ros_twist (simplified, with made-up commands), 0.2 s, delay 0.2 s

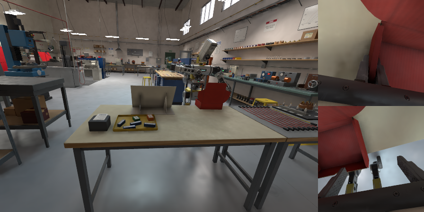R 411 -155 182, 0 0 -100, -2 -100 0, 110. L 460 117 33, 52 -2 -86, -1 -100 1, 11. Base. Camera 1845 -714 485, -94 9 -32, 8 100 5

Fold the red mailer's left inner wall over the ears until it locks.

right_twist: {linear: {x: 0.000, y: 0.000, z: 0.000}, angular: {x: 0.00, y: 0.00, z: 0.00}}
right_gripper: {position: 0.110}
left_twist: {linear: {x: 0.000, y: 0.003, z: 0.001}, angular: {x: -0.01, y: 0.01, z: 0.01}}
left_gripper: {position: 0.005}
cmd_vel: {linear: {x: 0.000, y: 0.000}, angular: {z: 0.00}}
